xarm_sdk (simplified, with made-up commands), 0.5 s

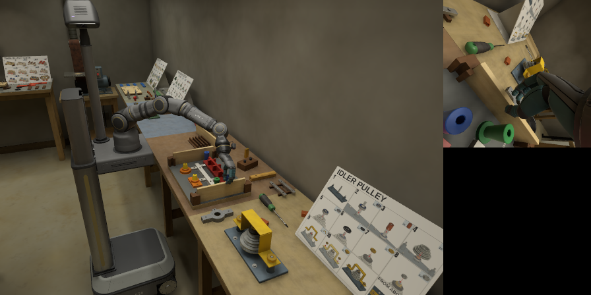R 398 -527 101, -21 -8 -97, 6 -100 7, 22, tips 13 22 105, 17 57 105, 3 57 105. Base. Camera -86 -1513 765, 38 82 -42, 91 -41 2
arm.set_servo_cartesian([398.0, -526.6, 101.4, 175.9, 12.3, 2.5])
arm.set_gripper_position(235)
arm.move_thumb(12.6, 21.8, 104.6)
arm.move_index(17.3, 56.8, 105.0)
arm.move_middle(3.4, 56.5, 105.1)
base.move(0.0, 0.0, 0.0)

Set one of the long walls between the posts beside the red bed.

arm.set_servo_cartesian([398.4, -526.5, 125.4, 175.9, 12.3, 2.5])
arm.set_gripper_position(236)
arm.move_thumb(12.6, 21.6, 104.6)
arm.move_index(16.9, 57.2, 105.1)
arm.move_middle(3.4, 56.7, 105.1)
